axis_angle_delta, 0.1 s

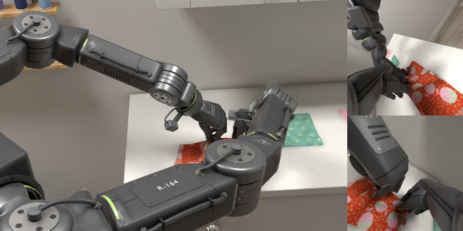R 667 -71 879, -20 18 -96, 70 72 -1, 0, tips 12 34 106, 17 44 106, 3 42 107, -10 39 102, -24 40 92. L 619 -31 895, 18 19 -97, -65 76 3, 0, tips 12 -36 105, 21 -44 106, 3 -45 107, -10 -38 103, -23 -39 92. Camera -63 -586 1606, 57 57 -59, 68 -73 -4

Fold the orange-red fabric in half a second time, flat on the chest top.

right position: 0.6 0.0 -0.9; rotation: 0.68 -0.70 -0.23 2.2; thumb: 0.2 1.9 -0.6; index: 0.0 -1.2 -0.4; middle: 0.1 -0.6 -0.3; little: 0.0 0.1 0.0
left position: 0.7 0.1 -0.9; rotation: -0.57 -0.82 0.03 0.8; gripper: 0.0; thumb: 0.3 -2.1 -0.8; index: -0.4 1.1 -0.4; middle: 0.1 0.8 -0.4; ring: 0.0 -0.1 0.0; little: 0.0 0.0 0.0
